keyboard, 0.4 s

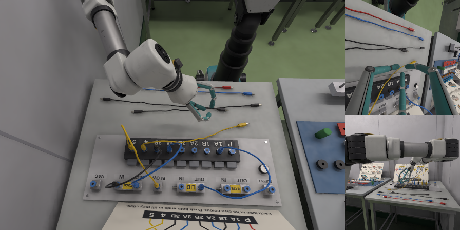R 109 548 281, 55 83 5, 76 -48 -44, 19, tips 0 -16 199, 13 8 199, -14 8 199. Base. Camera 654, -1 90 43, 100 1 0

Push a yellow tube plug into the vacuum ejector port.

> d66 f25 s18 i9 e11 l6 x15 index 2 0 1 middle -1 1 1
